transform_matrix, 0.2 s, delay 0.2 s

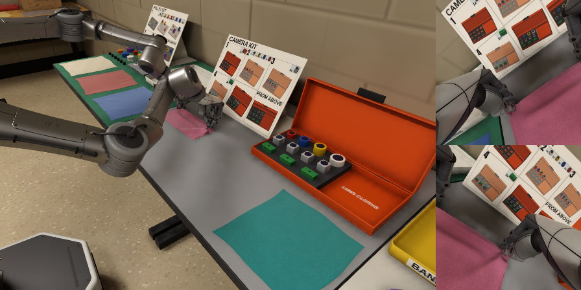R 796 -98 26, 0 0 -100, 100 10 0, 0, tips 18 47 134, 27 55 136, 7 53 134, -11 47 60. L 777 101 26, 0 1 -100, -99 -10 0, 0, tips 17 -43 135, 25 -56 136, 7 -53 135, -11 -46 60. Base. Camera 306 -941 585, 44 70 -56, 85 -53 0
right matrix: -0.099 0.995 -0.002 0.796 0.995 0.099 0.001 -0.098 0.001 -0.002 -1.000 0.026; gripper: 0.000; thumb: 0.018 0.047 0.134; index: 0.027 0.055 0.136; middle: 0.007 0.053 0.134; ring: -0.011 0.047 0.060
left matrix: 0.103 -0.995 -0.004 0.777 -0.995 -0.103 0.008 0.101 -0.009 0.003 -1.000 0.026; gripper: 0.000; thumb: 0.017 -0.043 0.135; index: 0.025 -0.056 0.136; middle: 0.007 -0.053 0.135; ring: -0.011 -0.046 0.060
base: 0.000 0.000 0.000

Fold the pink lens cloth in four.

right matrix: -0.098 0.995 0.002 0.799 0.995 0.098 0.001 -0.098 0.001 0.003 -1.000 0.024; thumb: 0.023 0.085 0.112; index: 0.019 0.032 0.125; middle: 0.005 0.037 0.124; ring: -0.011 0.046 0.060
left matrix: 0.103 -0.995 0.000 0.780 -0.995 -0.103 0.008 0.101 -0.008 -0.001 -1.000 0.024; thumb: 0.023 -0.086 0.111; index: 0.020 -0.035 0.126; middle: 0.004 -0.034 0.123
